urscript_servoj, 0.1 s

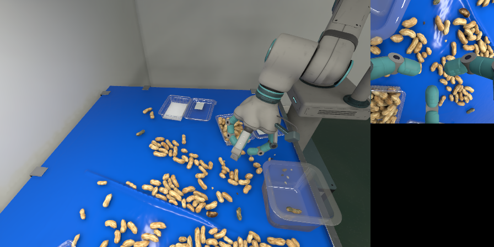R joints -60 26 10 82 -9 47 63, 450 547 949, 23 17 -96, 97 2 24, 40, tips 0 -30 161, 26 15 161, -26 14 161. Camera 541 916 1384, 14 -73 -67, -99 -14 -5
servoj([-1.0494, 0.4562, 0.1672, 1.4307, -0.1597, 0.8264, 1.0998])
rq_move(200)
set_thumb([0.000, -0.030, 0.161])
set_index([0.026, 0.015, 0.161])
set_middle([-0.026, 0.014, 0.161])

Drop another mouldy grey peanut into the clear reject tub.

servoj([-0.9642, 0.4599, 0.1789, 1.4306, -0.1367, 0.7679, 1.0253])
set_middle([-0.025, 0.014, 0.160])
